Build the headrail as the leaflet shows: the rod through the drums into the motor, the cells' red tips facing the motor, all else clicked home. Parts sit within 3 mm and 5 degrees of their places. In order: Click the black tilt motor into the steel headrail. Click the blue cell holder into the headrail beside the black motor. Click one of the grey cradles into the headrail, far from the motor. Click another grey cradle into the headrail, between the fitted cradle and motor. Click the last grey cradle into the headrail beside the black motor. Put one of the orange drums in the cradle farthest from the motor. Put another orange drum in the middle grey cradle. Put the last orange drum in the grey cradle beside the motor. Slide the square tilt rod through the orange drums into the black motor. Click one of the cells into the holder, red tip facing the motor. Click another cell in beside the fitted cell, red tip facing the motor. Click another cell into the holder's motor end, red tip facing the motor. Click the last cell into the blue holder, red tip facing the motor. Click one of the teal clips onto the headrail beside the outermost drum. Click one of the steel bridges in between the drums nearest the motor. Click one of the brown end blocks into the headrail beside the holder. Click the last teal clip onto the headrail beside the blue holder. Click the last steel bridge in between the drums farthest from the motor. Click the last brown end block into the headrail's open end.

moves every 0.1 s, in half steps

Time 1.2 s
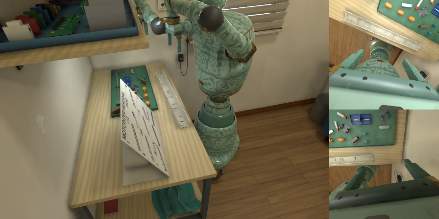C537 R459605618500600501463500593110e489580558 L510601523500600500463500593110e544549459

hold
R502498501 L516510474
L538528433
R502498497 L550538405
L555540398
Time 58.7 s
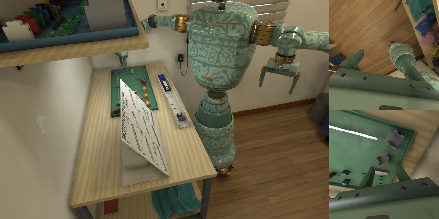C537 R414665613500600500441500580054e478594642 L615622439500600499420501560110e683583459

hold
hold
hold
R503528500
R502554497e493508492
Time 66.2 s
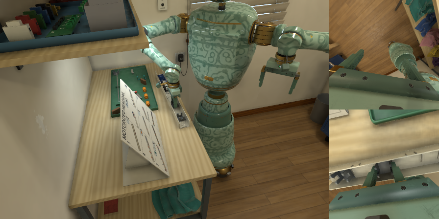C537 R504678494500600499480501598039e462584538 L615622439500600499420501560110e683583459

hold
hold
R501502498500500497515
R501500498500500497509
R501498498
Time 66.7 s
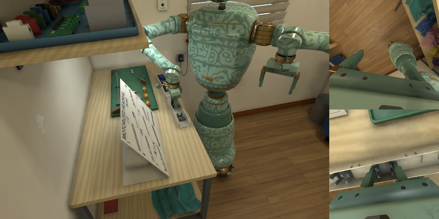C537 R504678493500600499480501598048e463585537 L615622439500600499420501560110e683583459

hold
hold
hold
hold
hold
R499462502
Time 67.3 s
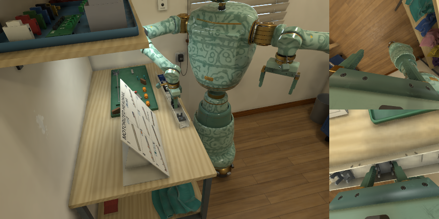C537 R504677493500600499480501598048e462585538 L615622439500600499420501560110e683583459

R494430508500498500500
R464442533500486500500
R430474559502474501500
R410490574500468500500
R406496579500466500500
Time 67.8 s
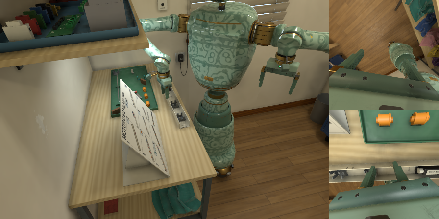C537 R489667506501600499461502592048e454577555 L615622439500600499420501560110e683583459

R408498580500464500500
R408498580502464501503e478522631
R405498580500464503500
R405500580500464503500
R405498580500464503500
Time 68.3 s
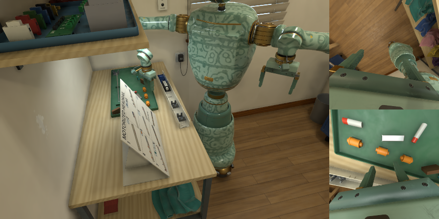C537 R464667529501600499433501574051e449582590 L615622439500600499420501560110e683583458

R406498579502466501500
R404498579502464501500
R404498579500464503500
R402500581500464503500
R404500579502464501500
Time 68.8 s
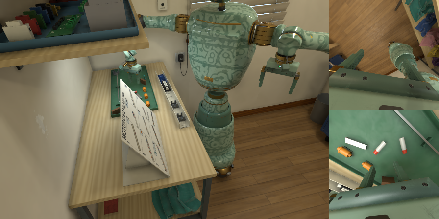C537 R438666551501600499412501547051e456586615 L615622439500600499420501560110e683583458

R405498580503466502500
R405498580502466504503
R402500581500464503500
R402498581502464501500
R405498580502466501500
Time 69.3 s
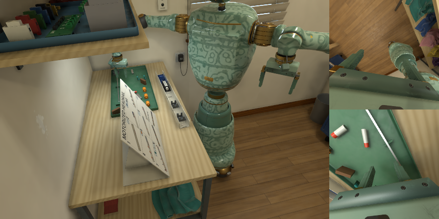C537 R413666574501600500401501516054e460587622 L615622439500600499420501560110e683583458

R408498577500466503500
R422498566500470503500
R441500548503478502500
R467500525
R488498508500496503500
